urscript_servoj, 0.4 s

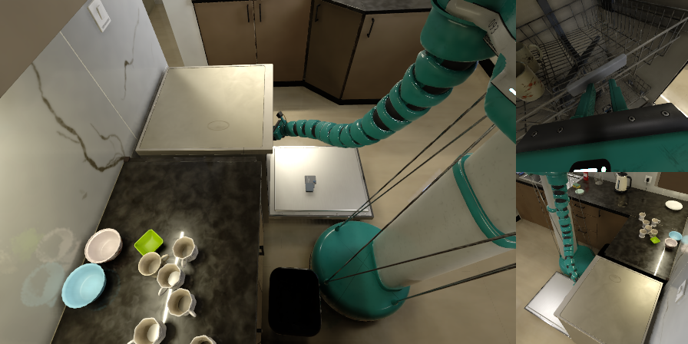R joints 67 6 -5 10 75 -9 77, 545 -589 648, 80 -37 -48, -42 -91 0, 25. Torso joints 739. Camera 494 343 1668, 7 -54 -84, -100 -3 -6
servoj([1.1657, 0.1089, -0.0876, 0.1726, 1.3160, -0.1654, 1.3385])
rq_move(197)
set_torso([0.739])

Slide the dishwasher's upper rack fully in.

servoj([1.1092, 0.0728, -0.0520, 0.2281, 1.1890, -0.1805, 1.5591])
rq_move(104)
